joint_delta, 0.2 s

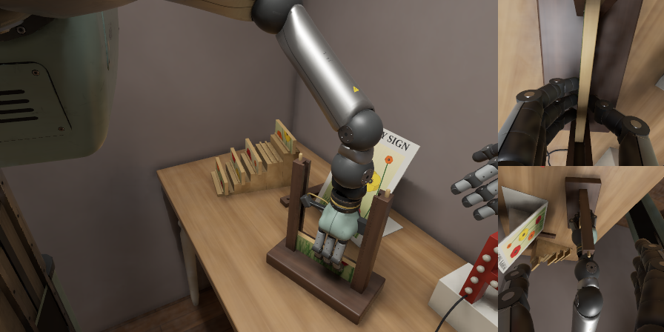R joints 104 13 -142 53 -34 75 -63, 627 -114 1130, -38 48 -79, -78 -62 0, 126, tips 0 -75 145, 23 74 147, 0 74 147, -23 74 147. L joints 79 3 -128 72 -51 0 14, 503 28 845, 0 0 -100, 86 51 0, 7, tips 0 15 145, 23 -10 146, 0 -10 147, -23 -10 147. Torso joints 908. Base. Camera 173 -411 1399, 24 82 -53, 96 -28 0

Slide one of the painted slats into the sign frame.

R501500500501500500500500 L484506523489485486481493t500489496i500508497m500507498r500507497 T499 B500500500
